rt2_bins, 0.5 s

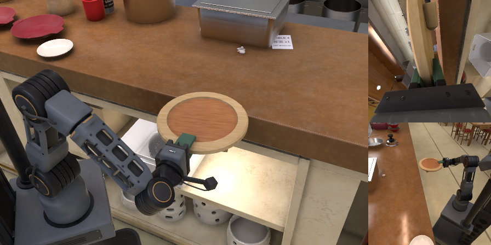R 426 -148 1051, 66 75 0, -1 0 -100, 17. Camera 243 -810 1705, 20 73 -65, 95 -31 -6

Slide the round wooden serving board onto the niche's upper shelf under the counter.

0 112 111 43 128 128 118 255
